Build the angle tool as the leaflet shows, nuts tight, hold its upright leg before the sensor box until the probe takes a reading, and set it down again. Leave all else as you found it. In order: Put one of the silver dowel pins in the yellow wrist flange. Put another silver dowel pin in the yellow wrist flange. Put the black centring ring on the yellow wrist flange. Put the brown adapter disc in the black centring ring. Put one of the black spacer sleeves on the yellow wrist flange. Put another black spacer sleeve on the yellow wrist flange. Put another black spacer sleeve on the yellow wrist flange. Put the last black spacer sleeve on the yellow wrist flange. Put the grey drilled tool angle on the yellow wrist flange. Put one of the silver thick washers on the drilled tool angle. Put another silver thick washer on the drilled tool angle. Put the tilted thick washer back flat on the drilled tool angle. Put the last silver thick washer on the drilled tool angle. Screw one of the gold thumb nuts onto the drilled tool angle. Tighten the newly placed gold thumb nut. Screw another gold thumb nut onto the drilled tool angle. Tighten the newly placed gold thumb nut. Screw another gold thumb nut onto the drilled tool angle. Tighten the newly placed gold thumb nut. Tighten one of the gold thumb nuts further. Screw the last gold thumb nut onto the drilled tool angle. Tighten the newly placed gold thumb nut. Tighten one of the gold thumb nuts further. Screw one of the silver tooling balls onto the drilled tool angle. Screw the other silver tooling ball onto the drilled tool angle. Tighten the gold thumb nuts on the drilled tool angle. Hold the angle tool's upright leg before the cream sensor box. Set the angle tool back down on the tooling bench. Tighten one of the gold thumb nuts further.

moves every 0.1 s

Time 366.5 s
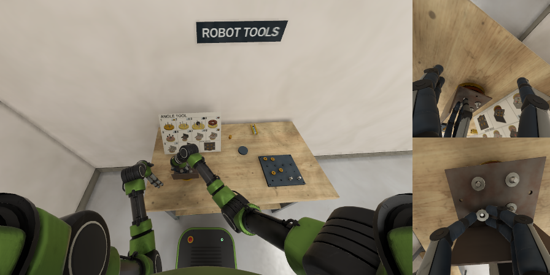C551 R459703343500600500600500505014t500484645i512517646m488514645e530650275 L422698334522597513449500586126t500575645i512426647m488426647e448658232 E500552

hold
hold
hold
Rm500498500
hold
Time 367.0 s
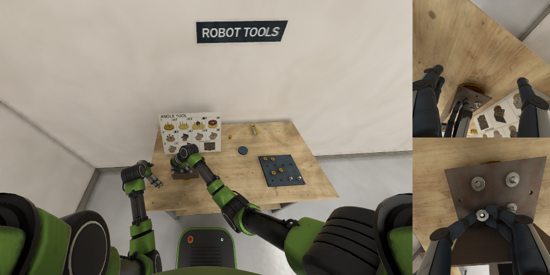C551 R459703343500600500600500505014t500484645i512517646m488515646e530650275 L422698334522597513449500586126t500575645i512426647m488426647e448658232 E500552

hold
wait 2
R501500499
R501501499
R501502499
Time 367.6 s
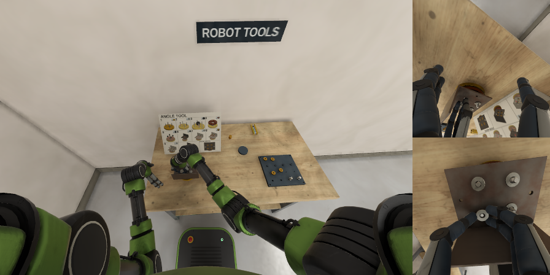C551 R459704343500600500600500505014t500484645i512517646m488515646e530650275 L422698334522597513449500586126t500575645i512426647m488426647e448658232 E500552

R500502499
R500502499
R501501499
R501501499
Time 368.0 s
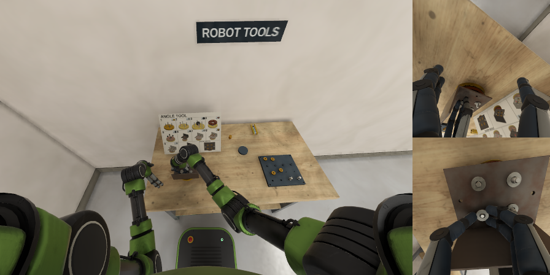C551 R459704343500600500600500505014t500484645i512517646m488515646e530650275 L422698334522597513449500586126t500575645i512426647m488426647e448658232 E500552

hold
hold
R501499499
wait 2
Rt500502499i500497499m500499499
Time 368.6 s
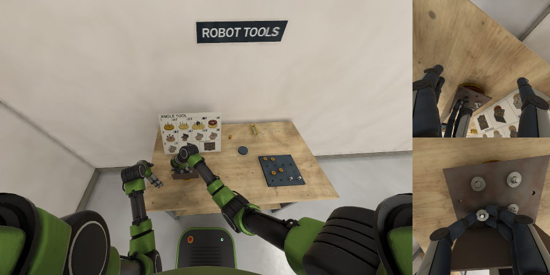C551 R459705343500600500600500505014t500484645i512517646m488515646e530650275 L422698334522597513449500586126t500575645i512426647m488426647e448658232 E500552

Rt500501500i500499500m500500501
Rt500498500i500502500m500502500
Rt500497500i500503500m500503500
Rt500496500i500504500m500504500
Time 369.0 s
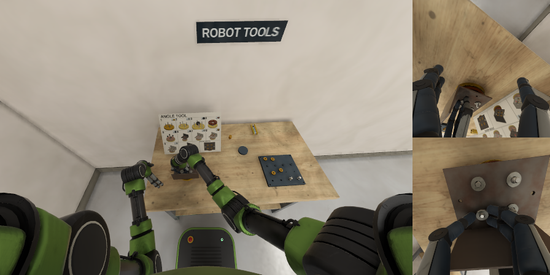C551 R459705343500600500600500505019t500481645i512519646m488517646e530650275 L422698334522597513449500586126t500575645i512426647m488426647e448658232 E500552

Rt500496500i500504500m500504500
Rt500497500i500502500m500504500
Rt500498500
hold
R501498499t500499500
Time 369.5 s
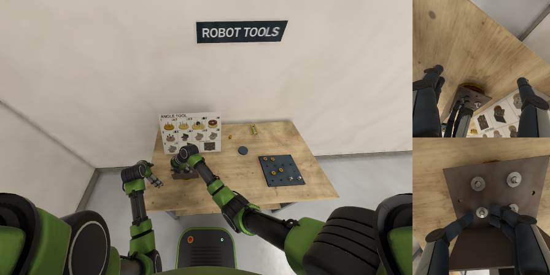C551 R459705343500600500600500505027t500478646i512521646m488521646e530650275 L422698334522597513449500586126t500575645i512426647m488426647e448658232 E500552

hold
hold
hold
R501493499t500498500i500503500m500503500
R501487499
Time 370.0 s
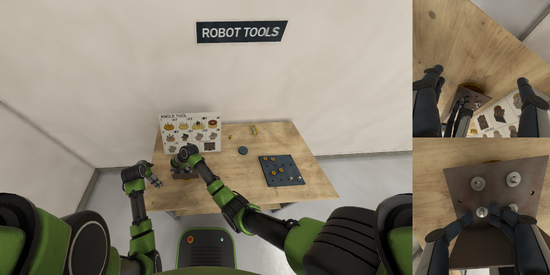C551 R459704343500600500600500505028t500477646i512522646m488522646e530650275 L422698334522597513449500586126t500575645i512426647m488426647e448658232 E500552

R504480499
R510478500
R526481503
R543486506
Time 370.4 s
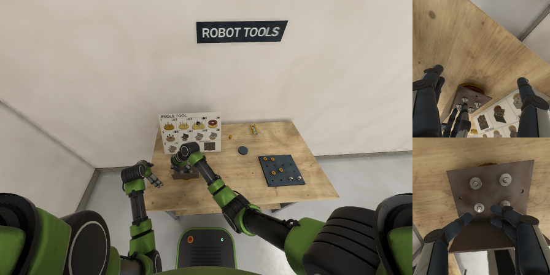C551 R462698343500600500600500505032t500475646i512524646m488524646e531650275 L422698334522597513449500586126t500575645i512426647m488426647e448658232 E500552

R558491508
R567494509
R571496510
R572498512
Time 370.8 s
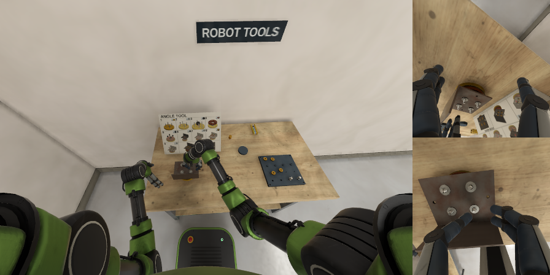C551 R481696346500600500600500505032t500475646i512524646m488524646e539653272 L422698334522597514449500586126t500575645i512426647m488426647e448658232 E500552

R573499513
R573500515500501499500
R573502516
R572503518500502499500
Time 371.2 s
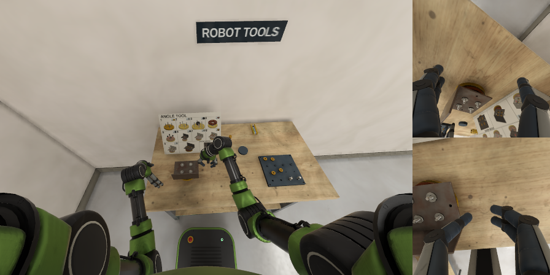C551 R503696351500600500600500504032t500475646i512524646m488524646e546654270 L422698334522597514449500586126t500575645i512426647m488426647e448658232 E500552

R571503519
R571503519500502499500
R572503517500502499500
R572503515500502499500
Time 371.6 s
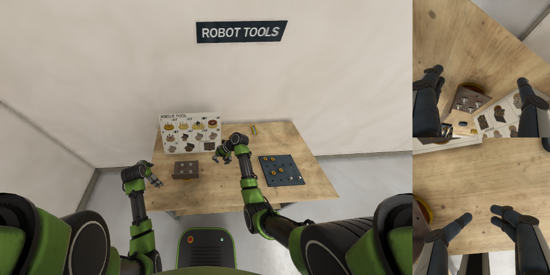C551 R526697358500600500600500502032t500475646i512524646m488524646e551654273 L422698334522597514449500586126t500575645i512426647m488426647e448658232 E500552

R572502514500502499500
R572500514500502500500
R572501514500502500500
R572504513500502500500
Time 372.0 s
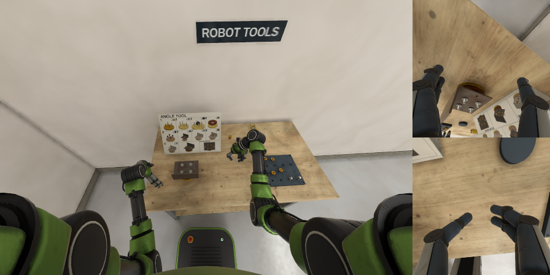C551 R548698363499600500600501500032t500475646i512524646m488524646e558652277 L422698334522597514449500586126t500575645i512426647m488426647e448658232 E500552

R572505513500502499500
R572505515500502499500
R571504516500502499500
R569505515
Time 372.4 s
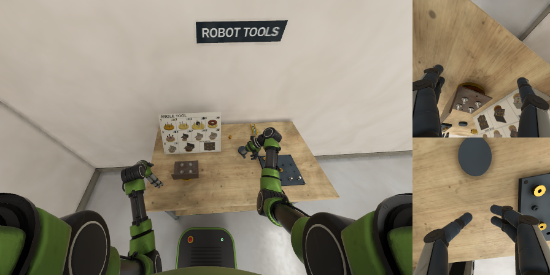C551 R571699367500600500600500498032t500475646i512524646m488524646e565649284 L422698334522597514449500586126t500575645i512426647m488426647e448658232 E500552

R564507512
R559508508
R552508504
R546508501
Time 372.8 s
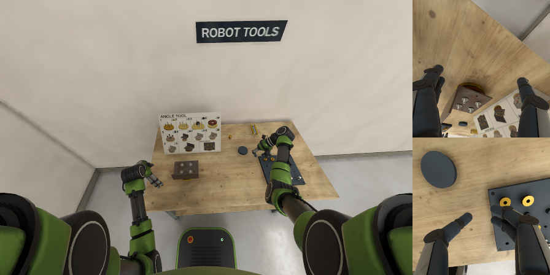C551 R590702371500600500600500497032t500475646i512524646m488524646e574643291 L422698334522597514449500586126t500575645i512426647m488426647e448658231 E500552

R537510500500499499500
R528512500
R518513501
R511512500
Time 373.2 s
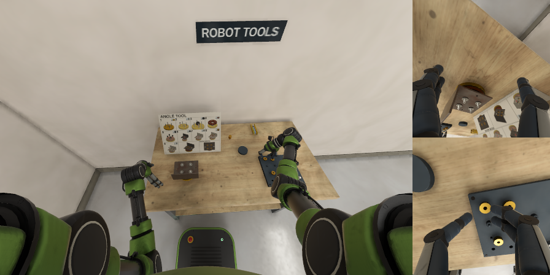C551 R601706371500600500600500498032t500475646i512524646m488524646e580639294 L422698334522597514449500586126t500575645i512426647m488426647e448658231 E500552

hold
hold
hold
hold
hold
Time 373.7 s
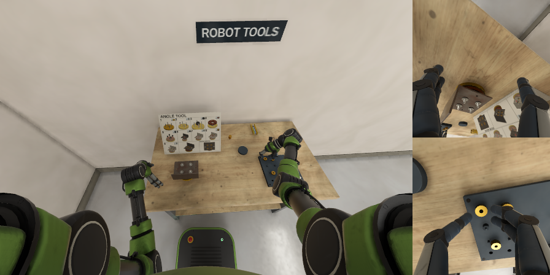C551 R602708372500600500600500498032t500475646i512524646m488524646e581638295 L422698334522597513449500586126t500575645i512426647m488426647e448658231 E500552

hold
hold
hold
hold
R498499499
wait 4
R500501500
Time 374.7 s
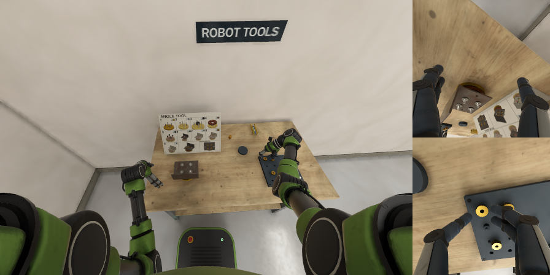C551 R602708372500600500600500498032t500475646i512524646m488524646e580638295 L422698334522597513449500586126t500575645i512426647m488426647e448658231 E500552

R500502500
R500505500
R499507500
R498509500501500500500
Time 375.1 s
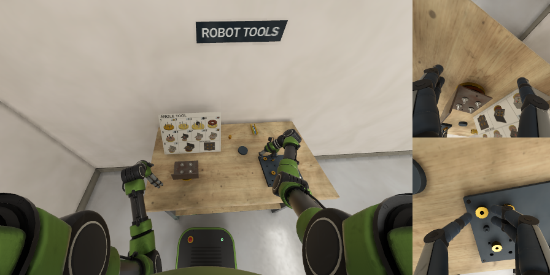C551 R602710372500600500600500498032t500475646i512524646m488524646e581638296 L422698334522597513449500586126t500575645i512426647m488426647e448658231 E500552

R498510500
R498508500
R499506499
R499503499
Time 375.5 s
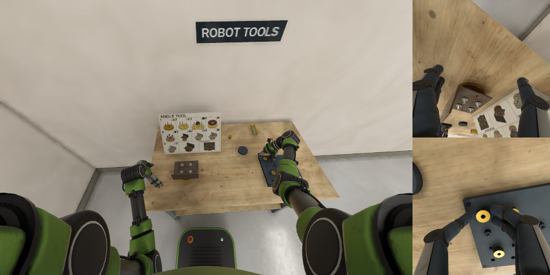C551 R601713372500600500600500498032t500475646i512524646m488524646e581638296 L422698334522597514449500586126t500575645i512426647m488426647e448658231 E500552

hold
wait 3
R500500498
R501500497
hold
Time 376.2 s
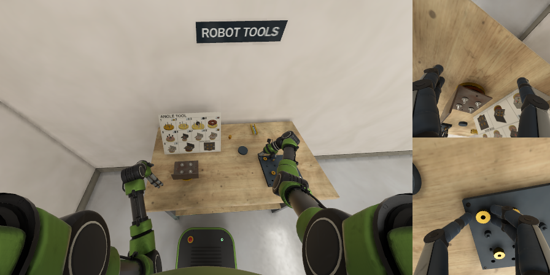C551 R602713372500600500600500498032t500475646i512524646m488524646e581638296 L422698334522597513449500586126t500575645i512426647m488426647e448658231 E500552

hold
R500499498
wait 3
Rt500504500i500497500m500496500
Rt500505500i500496500
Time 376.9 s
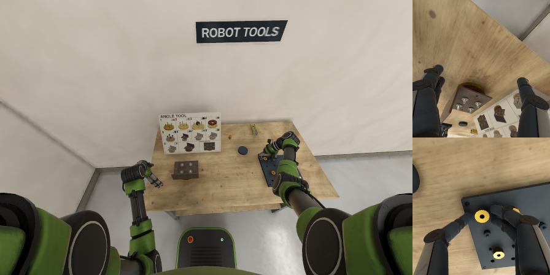C551 R602713371500600500600500498031t500476646i512524646m488524646e581638296 L422698334522597513449500586126t500575645i512426647m488426647e448658231 E500552

Rt500505500i500496500m500496500
Rt500505500i500496500m500496500
Rt500505500i500496500m500496500
Rt500505500i500496500m500496500
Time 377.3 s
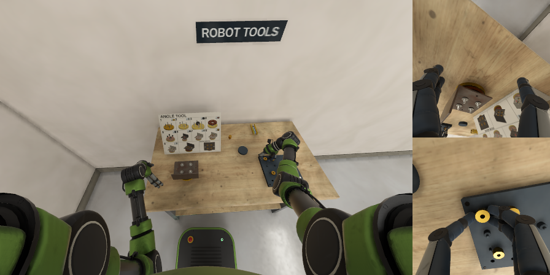C551 R602713371500600500600500498020t500482646i512520646m488519646e581638296 L422698334522597513449500586126t500575645i512426647m488426647e448658231 E500552

Rt500500499i500501500m500496500
Rt500503499i500499500m500499500
Rt500508497i500494498m500496498
Rt500511497i500492498m500494498
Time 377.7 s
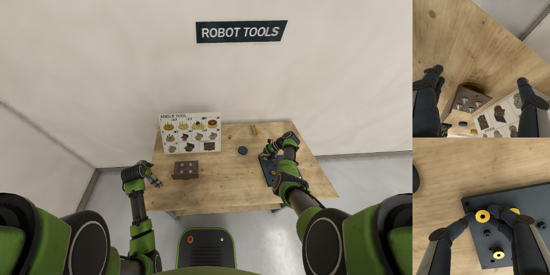C551 R602713371500600500600500498018t500483645i512519647m488518647e581638296 L422698334522597513449500586126t500575645i512426647m488426647e448658231 E500552

Rt500508497i500493498m500495498
Rt500508497i500492498m500494498
hold
R499496499m500493498
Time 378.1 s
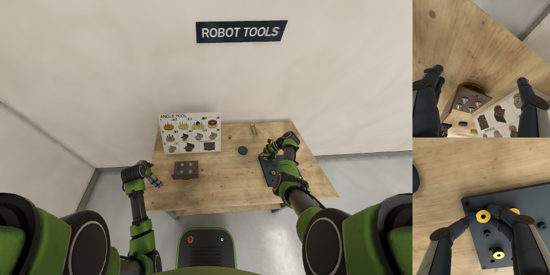C551 R602713371500600500600500498017t500484645i512519647m488517646e581638296 L422698334522597513449500586126t500575645i512426647m488426647e448658231 E500552

R499492498t500508497i500492497
R498485498
R496479498
R488476498500499500500t500509496i500492497
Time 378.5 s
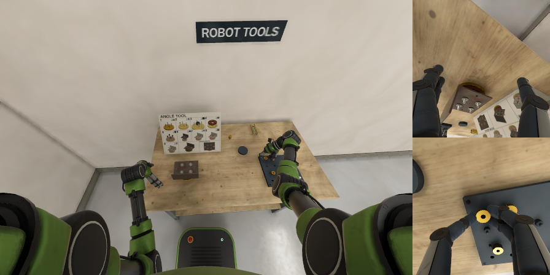C551 R602710371500600501600500498017t500484645i512519646m488517646e580639294 L422698334522597513449500586126t500575645i512426647m488426647e447658231 E500552

R478476498500498500500m500493497
R465477497500497500500i500491497m500492497
R454479495499496500500t500509497
R444483493500493500500
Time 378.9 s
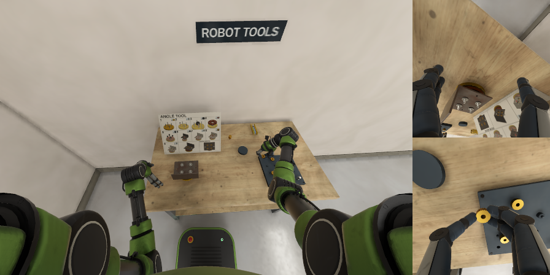C551 R593703371501600501600499501016t500484645i512519646m488517646e575643291 L422698334522597513449500586126t500575645i512426647m488426647e447658231 E500552

R437488490500490500500
R433492489500488500500t500510496i500490497
R432495489500487500500t500511496m500491497
R431495490499488501500
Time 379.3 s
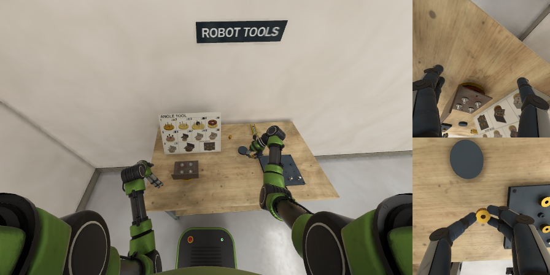C551 R573700368501600501599499512016t500484645i512519646m488517646e566647286 L422698334522597513449500586126t500575645i512426647m488426647e448658232 E500552

R430496491499490501500
R430495492500490501500
R430495491500489501500
R430495490500487500500
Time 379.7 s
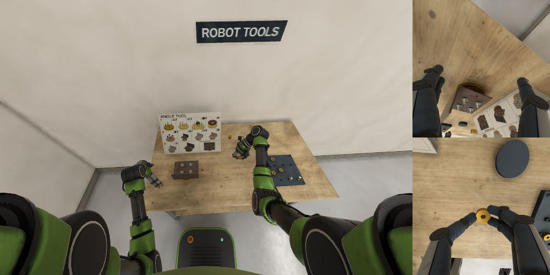C551 R551699366501600500597499524016t500484645i512519646m488517646e558649284 L422698334522597513449500586126t500575645i512426647m488426647e448658231 E500552

R429497488500485500500
R428497488500484500500
R429496488500482501500
R430494489500481501500
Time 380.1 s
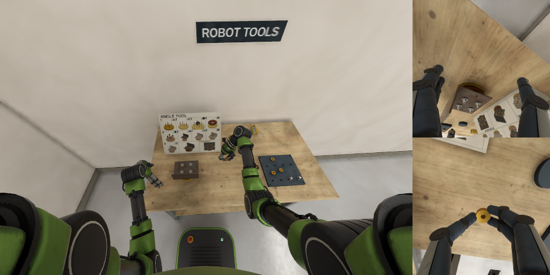C551 R528698362501600500592499540016t500484645i512519646m488517646e551650283 L422698334522597513449500586126t500575645i512426647m488426647e448658232 E500552

R431494490500481501500
R432495491500481501500
R432496491500482501500
R435496492500482501500
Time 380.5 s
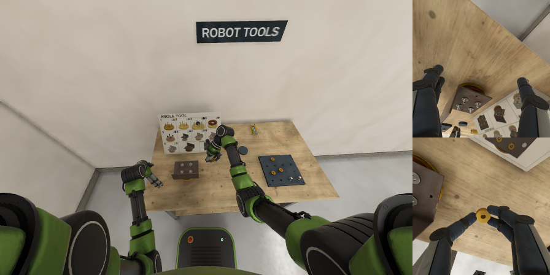C551 R509696360501600500583499556016t500484645i512519646m488517646e543648286 L422698334522597513449500586126t500575645i512426647m488426647e448658232 E500552

R438498491500483500500
R442498492500484500500
R447498493500486500500
R453498495500488501500
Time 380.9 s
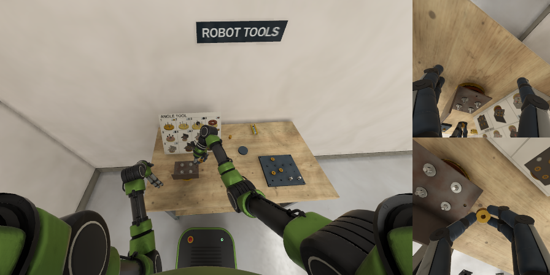C551 R488696357501600500570499572016t500484645i512519646m488517646e534644290 L422698334522597513449500586126t500575645i512426647m488426647e448658231 E500552

R460498496500492501500i500489496
R467500498
R474503498
R480506499
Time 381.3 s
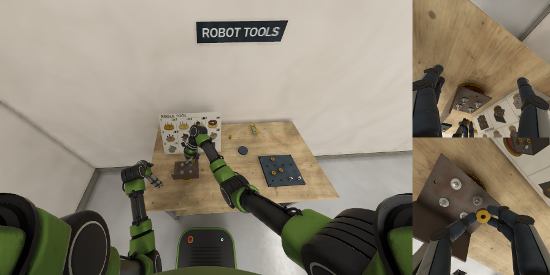C551 R477696356500600500565500576016t500484645i512518646m488517646e528640293 L422698334522597513449500586126t500575645i512426647m488426647e448658231 E500552

R487508499
R492507500
hold
hold
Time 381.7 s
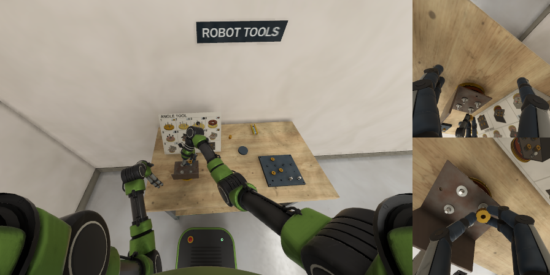C551 R472699356500600500565500576016t500484645i512518646m488517646e526638294 L422698334522597513449500586126t500575645i512426647m488426647e448658231 E500552

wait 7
R502499499
hold
hold
R502501499
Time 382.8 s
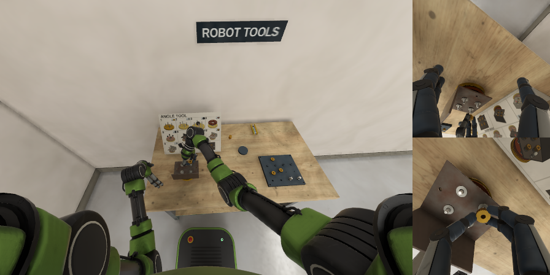C551 R472699356500600500565500576016t500484645i512518646m488517646e526638294 L422698334522597513449500586126t500575645i512426647m488426647e448658231 E500552

R502502499
R502504498
R501504498
hold
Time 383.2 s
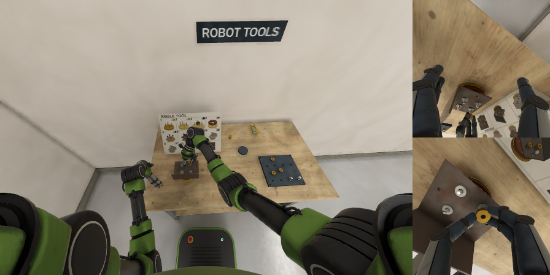C551 R473700356500600500565500576016t500484645i512518646m488517646e526638294 L422698334522597513449500586126t500575645i512426647m488426647e448658231 E500552

hold
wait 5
R501499500
R500499501
hold
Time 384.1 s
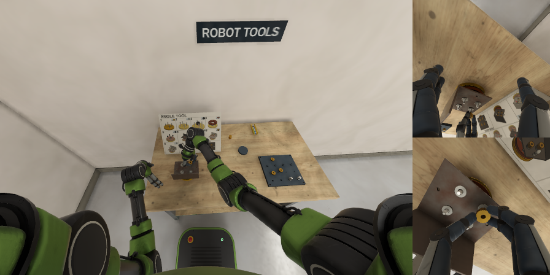C551 R472700356500600500565500576016t500484645i512518646m488517646e526638294 L422698334522597513449500586126t500575645i512426647m488426647e448658231 E500552

hold
hold
R501500499
R501502499
R501503499
